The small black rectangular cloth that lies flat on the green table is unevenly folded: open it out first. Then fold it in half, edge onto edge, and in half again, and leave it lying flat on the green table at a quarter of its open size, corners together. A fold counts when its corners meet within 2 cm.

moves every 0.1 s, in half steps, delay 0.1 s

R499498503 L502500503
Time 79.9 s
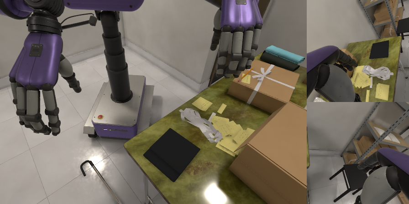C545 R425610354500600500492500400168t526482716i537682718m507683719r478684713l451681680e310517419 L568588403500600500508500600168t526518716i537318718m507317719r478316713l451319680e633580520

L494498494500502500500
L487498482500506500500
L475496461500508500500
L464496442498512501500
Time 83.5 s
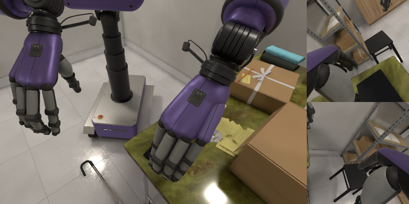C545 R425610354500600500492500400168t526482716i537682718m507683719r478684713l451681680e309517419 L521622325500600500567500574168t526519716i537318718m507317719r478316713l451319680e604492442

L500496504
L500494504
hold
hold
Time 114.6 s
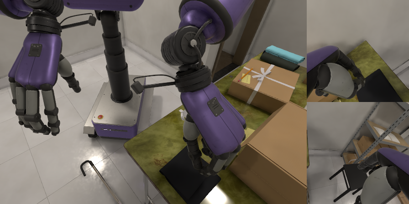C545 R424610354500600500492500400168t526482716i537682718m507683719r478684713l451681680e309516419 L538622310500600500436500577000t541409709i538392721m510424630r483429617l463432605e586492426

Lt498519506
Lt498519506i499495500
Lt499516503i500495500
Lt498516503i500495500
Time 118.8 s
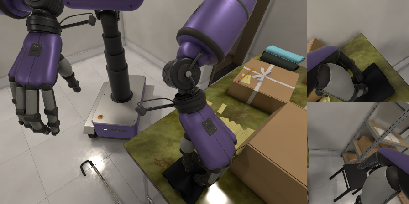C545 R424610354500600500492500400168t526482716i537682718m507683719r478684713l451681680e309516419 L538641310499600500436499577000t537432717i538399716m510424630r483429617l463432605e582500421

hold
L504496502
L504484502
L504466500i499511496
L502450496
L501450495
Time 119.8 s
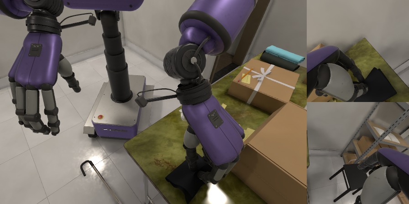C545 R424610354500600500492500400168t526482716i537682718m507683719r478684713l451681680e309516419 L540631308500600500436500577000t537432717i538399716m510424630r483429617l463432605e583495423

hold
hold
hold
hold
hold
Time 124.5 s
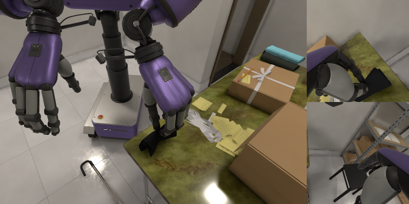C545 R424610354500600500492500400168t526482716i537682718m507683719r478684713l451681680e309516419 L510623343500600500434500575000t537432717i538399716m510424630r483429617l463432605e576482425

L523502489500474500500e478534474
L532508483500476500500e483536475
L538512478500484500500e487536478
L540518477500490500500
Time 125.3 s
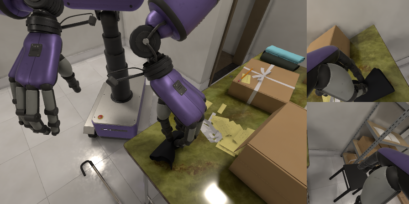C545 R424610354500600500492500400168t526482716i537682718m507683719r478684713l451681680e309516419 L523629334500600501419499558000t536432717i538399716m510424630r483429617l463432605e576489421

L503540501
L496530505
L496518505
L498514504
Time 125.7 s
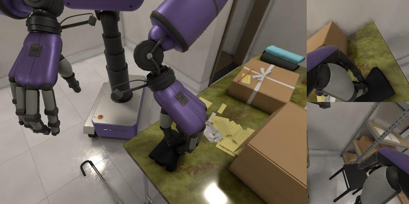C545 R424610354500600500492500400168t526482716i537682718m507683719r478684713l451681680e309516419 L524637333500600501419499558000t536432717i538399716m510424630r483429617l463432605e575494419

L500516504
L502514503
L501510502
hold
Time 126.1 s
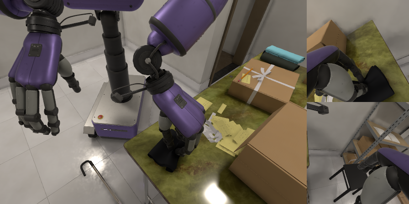C545 R424610354500600500492500400168t526482716i537682718m507683719r478684713l451681680e309516419 L524641333500600500419500558000t536432717i538399716m510424630r483429617l463432605e574495418

hold
hold
Lt501511501i498491503
Li498490503
Lt501512500
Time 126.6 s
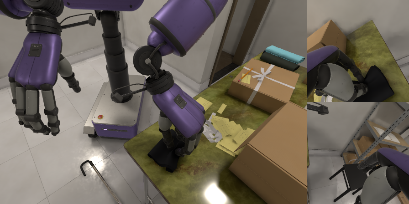C545 R424610354500600500492500400168t526482716i537682718m507683719r478684713l451681680e309516419 L524641333500600500419500558000t536433717i538399717m510424630r483429617l463432605e574496418

Lt500513501i500492502
Lt499512500i500492501
hold
hold
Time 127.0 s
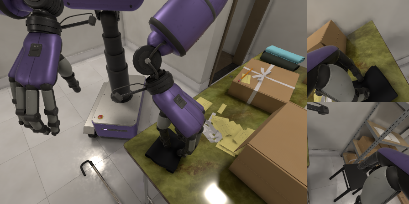C545 R424610354500600500492500400168t526482716i537682718m507683719r478684713l451681680e309516419 L524641333500600499419500558014t536448718i536392718m510424630r483429617l463432605e574495418

hold
hold
Lt500501501
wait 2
L502486503
L502466503
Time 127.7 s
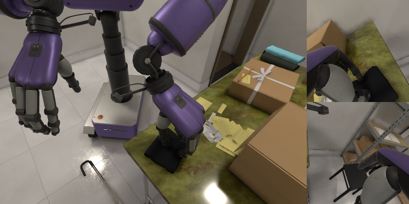C545 R424610354500600500492500400168t526482716i537682718m507683719r478684713l451681680e309516419 L524641333500600499419500558019t536452718i536389718m510424630r483429617l463432605e574495418

L505446501e502492503
L507434500e504486507
L512430493e501486506
L514444492
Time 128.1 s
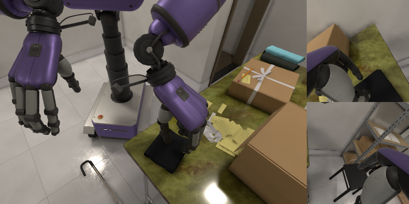C545 R424610354500600500492500400168t526482716i537682718m507683719r478684713l451681680e309516419 L525631333500600499419500558021t536452718i536386719m510424630r483429617l463432605e577491421

L509472495
hold
hold
hold
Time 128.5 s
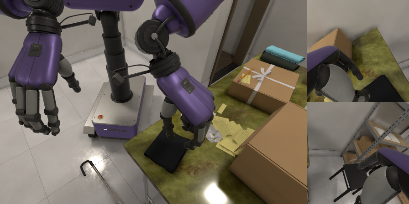C545 R424610354500600500492500400168t526482716i537682718m507683719r478684713l451681680e309517419 L527624332500600500419500558021t536452718i536386719m510424630r483429617l463432605e579488424

hold
R499498503 L505480501
L510466497
L508470498
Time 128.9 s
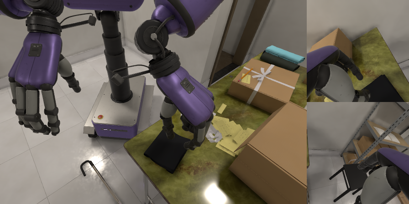C545 R424610354500600500492500400168t526482716i537682718m507683719r478684713l451681680e309517419 L527623332500600500419500558021t536452718i536386719m510424630r483429617l463432605e579487424

hold
hold
hold
hold
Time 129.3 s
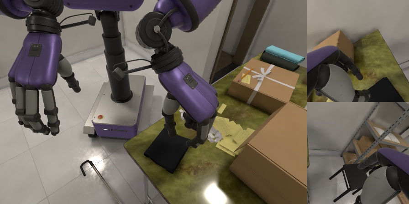C545 R424610354500600500492500400168t526482716i537682718m507683719r478684713l451681680e309517419 L528620331500600500419500558021t536452718i536386719m510424630r483429617l463432605e580486425

hold
Lt500498500i500502500
hold
hold
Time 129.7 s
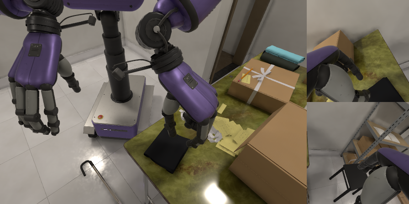C545 R424610354500600500492500400168t526482716i537682718m507683719r478684713l451681680e309517419 L528619331500600500419500558021t536452718i536386719m510424630r483429617l463432605e580485425

hold
hold
L501498502
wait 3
L493510509499500498500
L483524515
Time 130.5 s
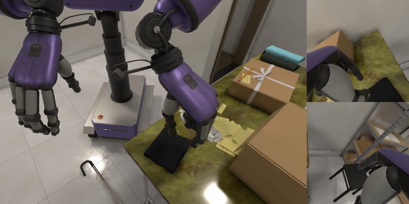C545 R424610354500600500492500400168t526482716i537682718m507683719r478684713l451681680e309517419 L528620331500600500419500558018t536450718i536388719m510424630r483429617l463432605e580486425

L472542523497498495500
L469552525497496495500e456548456
L474558520496498498500e467562459
L487560510e478564467
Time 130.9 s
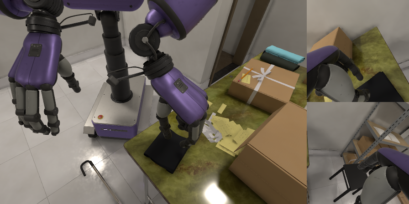C545 R424610354500600500492500400168t526482716i537682718m507683719r478684713l451681680e309517419 L523628334503600498418503557018t536450718i536388719m510424630r483429617l463432605e575489421

L497546506e485556474
L500528504e489544481
L501516502
L502516503
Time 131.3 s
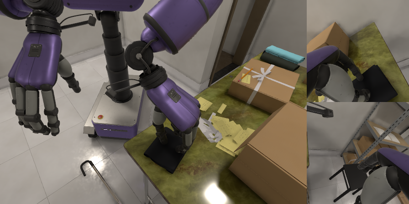C545 R424610354500600500492500400168t526482716i537682718m507683719r478684713l451681680e309517419 L521638335503600498418504557018t536450718i536388719m510424630r483429617l463432605e574497417

L504510502
hold
hold
hold
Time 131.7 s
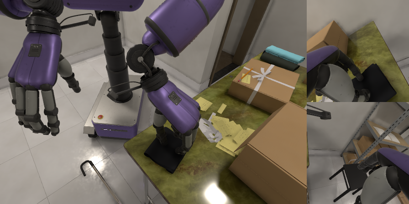C545 R424610354500600500492500400168t526482716i537682718m507683719r478684713l451681680e309517419 L522640336502600498418503557018t536450718i536388719m510424630r483429617l463432605e574499417

hold
hold
L502502503
L502504503
L502504503
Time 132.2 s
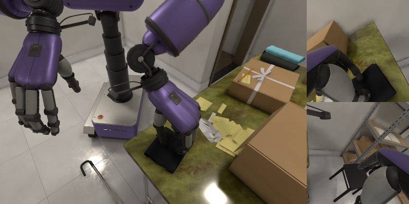C545 R424610354500600500492500400168t526482716i537682718m507683719r478684713l451681680e309517419 L522640336502600498418503557018t536450718i536388719m510424630r483429617l463432605e575499417

hold
hold
Lt500486499i501511497
hold
Lt501485499i501511497
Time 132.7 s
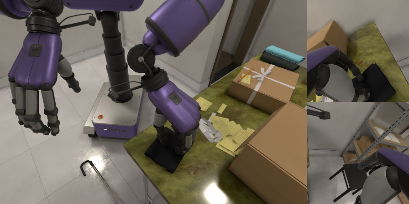C545 R424610354500600500492500400168t526482716i537682718m507683719r478684713l451681680e309517419 L522640336502600498418503557009t536444718i537394718m510424630r483429617l463432605e575499417

Lt502484497i500511496
Lt502483497i499511496
Lt502484496i499511496
Li499511496
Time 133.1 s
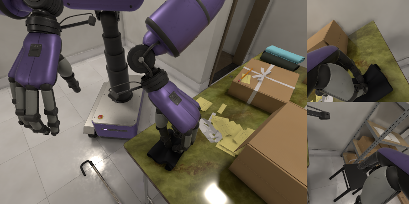C545 R424610354500600500492500400168t526482716i537682718m507683719r478684713l451681680e309517419 L522641336502600498418503557000t537430717i537402715m510424630r483429617l463432605e575499417

Li499511496
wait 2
L498490501
L497476502501500502500
L496454505502500503500
L495434508504500502500
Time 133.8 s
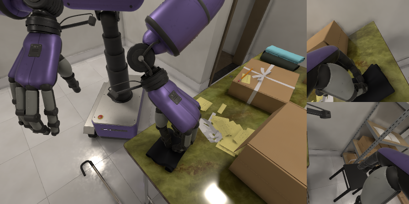C545 R424610354500600500492500400168t526482716i537682718m507683719r478684713l451681680e309517419 L522639336502600498418503557000t537430717i537402715m510424630r483429617l463432605e575498418

L490424511504500502500
L486422511
L480426514
L480430517
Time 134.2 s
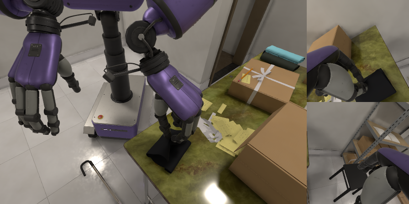C545 R424610354500600500492500400168t526482716i537682718m507683719r478684713l451681680e309517419 L519624337500600499418500557000t537430717i537402715m510424630r483429617l463432605e578490422

L483446515
L489462509
L494482506
hold
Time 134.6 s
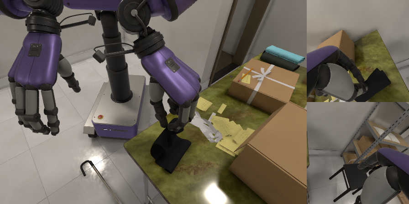C545 R424610354500600500492500400168t526482716i537682718m507683719r478684713l451681680e309517419 L516612340500600499418501557000t537430717i537402715m510424630r483429617l463432605e577483425

hold
hold
hold
hold
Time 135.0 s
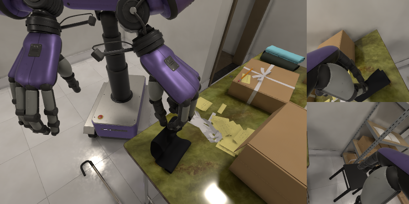C545 R424610354500600500492500400168t526482716i537682718m507683719r478684713l451681680e309517419 L516612340500600500418500557000t537430717i537402715m510424630r483429617l463432605e577483425

hold
hold
hold
hold
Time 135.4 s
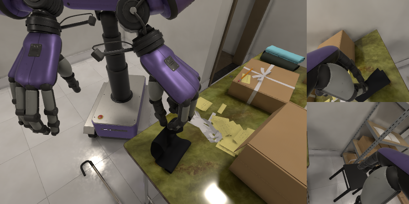C545 R424610354500600500492500400168t526482716i537682718m507683719r478684713l451681680e309517419 L516612340500600500418500557000t537430717i537402715m510424630r483429617l463432605e577483425

hold
hold
hold
hold
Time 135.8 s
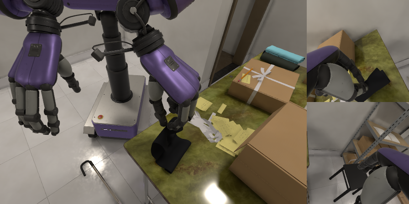C545 R424610354500600500492500400168t526482716i537682718m507683719r478684713l451681680e309517419 L516612340500600500418500557000t537430717i537402715m510424630r483429617l463432605e577483425

hold
hold
hold
hold
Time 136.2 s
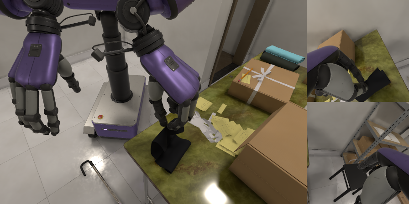C545 R424610354500600500492500400168t526482716i537682718m507683719r478684713l451681680e309517419 L516612340500600500418500557000t537430717i537402715m510424630r483429617l463432605e577483425

hold
hold
hold
hold
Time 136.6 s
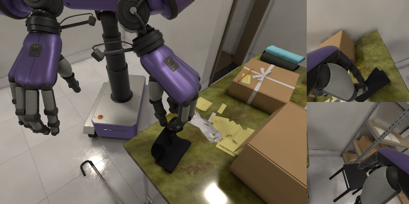C545 R424610354500600500492500400168t526482716i537682718m507683719r478684713l451681680e309517419 L516612340500600500418500557000t537430717i537402715m510424630r483429617l463432605e577483425

hold
hold
hold
hold
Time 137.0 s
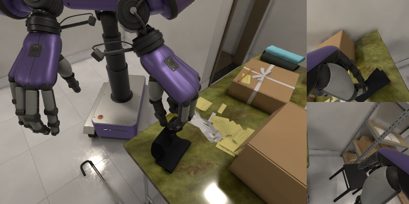C545 R424610354500600500492500400168t526482716i537682718m507683719r478684713l451681680e309517419 L516612340500600500418500557000t537430717i537402715m510424630r483429617l463432605e577483425

hold
hold
hold
hold
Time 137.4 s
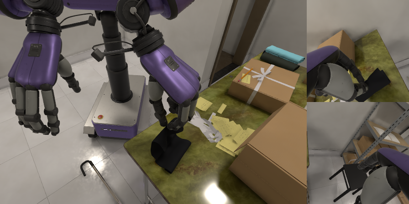C545 R424610354500600500492500400168t526482716i537682718m507683719r478684713l451681680e309517419 L516612340500600500418500557000t537430717i537402715m510424630r483429617l463432605e577483425

hold
hold
hold
hold
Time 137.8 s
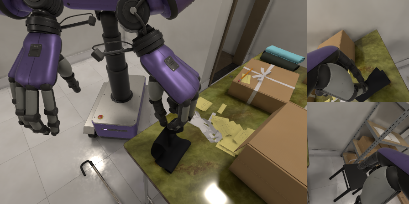C545 R424610354500600500492500400168t526482716i537682718m507683719r478684713l451681680e309517419 L516612340500600500418500557000t537430717i537402715m510424630r483429617l463432605e577483425

hold
hold
L504488500
L507474496
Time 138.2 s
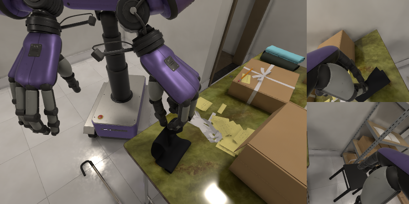C545 R424610354500600500492500400168t526482716i537682718m507683719r478684713l451681680e309517419 L516612340500600500418500557000t537430717i537402715m510424630r483429617l463432605e577483425

L512450493500502500500
L516434488e506494506
L522424482501502502500
L527426482
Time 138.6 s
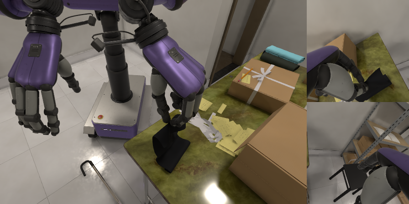C545 R424610354500600500492500400168t526482716i537682718m507683719r478684713l451681680e309517419 L518603338500600499419500558000t537430717i537402715m510424630r483429617l463432605e580479428

L532428476
L538432473499500498500
L546440468
L553450464
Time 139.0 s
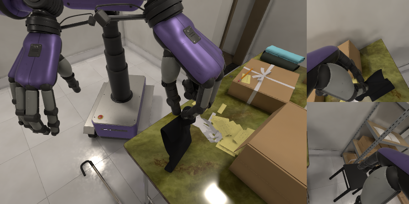C545 R424610354500600500492500400168t526482716i537682718m507683719r478684713l451681680e309517419 L525588332499600500419499559000t537430717i537402715m510424630r483429617l463432605e584474434

L558462461e505518492
L560474460
L555486463i499511496
L547492470
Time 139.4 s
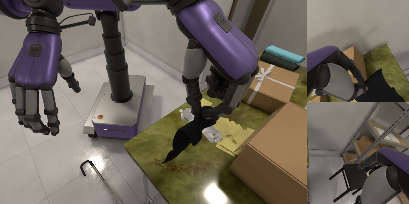C545 R424610354500600500492500400168t526482716i537682718m507683719r478684713l451681680e309517419 L537579324499600502419498559000t538430717i537403715m510424630r483429617l463432605e588475437

L533496481
L519498489
L508498498
L501498502i500511495
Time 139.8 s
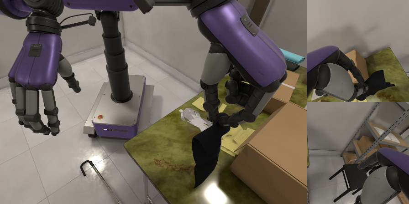C545 R424610354500600500492500400168t526482716i537682718m507683719r478684713l451681680e309517419 L544578318499600501419498559000t538430717i537404715m510424630r483429617l463432605e590476437

hold
Li500511495
Li499510495
hold
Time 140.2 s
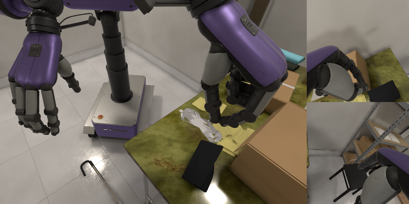C545 R424610354500600500492500400168t526482716i537682718m507683719r478684713l451681680e309517419 L545578318500600500419500559000t538428716i538407713m510424630r483429617l463432605e590476438

hold
Li499510495
R499498503
L499500503
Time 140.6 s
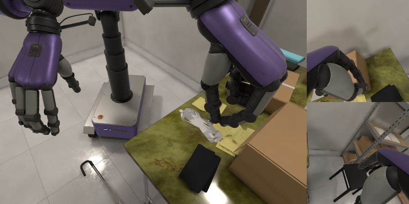C545 R424610354500600500492500400168t526482716i537682718m507683719r478684713l451681680e309517419 L545578318500600500419500559000t538428717i537407713m510424630r483429617l463432605e590476437

L500504500502506499500
L498512497502512496500
L499524491505522492500
L497534488506530490500
